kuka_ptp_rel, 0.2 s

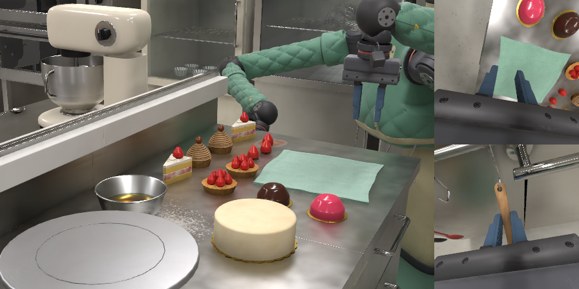R joints 72 37 -94 124 26 -51 -121, 673 78 725, 54 57 -62, 72 -69 0, 16. L joints 140 80 -123 88 98 -106 -122, 657 748 1069, 0 0 -100, 77 -64 0, 32. Torso joints 504. Camera 1344 1829 1402, -30 -90 -31, -95 30 3

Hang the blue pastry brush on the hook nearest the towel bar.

R: PTP_REL {A1 -6.35, A2 0.91, A3 2.93, A4 -0.45, A5 -12.90, A6 4.65, A7 3.80}
R: GRIP(0.0)
